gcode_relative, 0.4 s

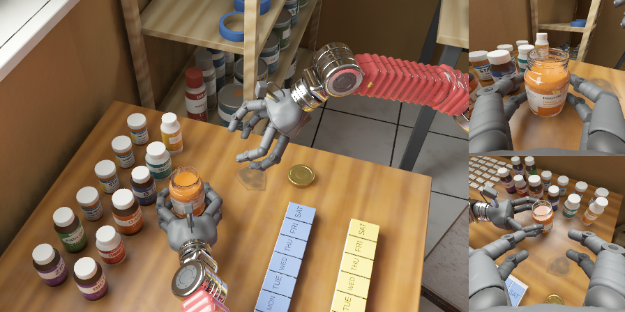R 662 -370 152, 62 36 -70, 49 -87 -1, 64, tips 19 -40 141, 18 40 141, -18 40 141, -18 -40 141. L 754 -290 48, 46 -86 -22, -88 -47 0, 62, tips 18 39 146, 18 -39 147, -18 -38 146, -18 38 146. Camera 464 259 885, 21 -62 -76, -95 -32 0

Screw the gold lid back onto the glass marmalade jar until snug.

T1 G91 G1 X-74.1 Y-53.9 Z-25.3 A-11.6 B20.1 C-7.6 S64.3
T2 G91 G1 X0.0 Y0.0 Z0.0 A0.0 B0.0 C0.0 S47.6
